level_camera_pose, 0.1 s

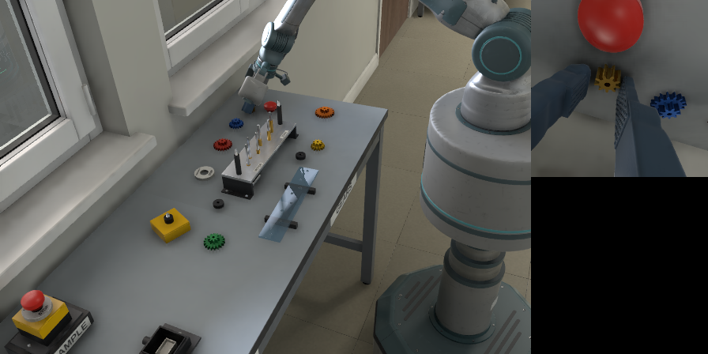R -118 839 1433, -43 90 3, -19 -6 -98, 32. Base. Camera 858, -5 61 79, 100 8 0
R470710608457590503481494402032 B500500500

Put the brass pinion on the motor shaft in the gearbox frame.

R470710608457590503481494402036
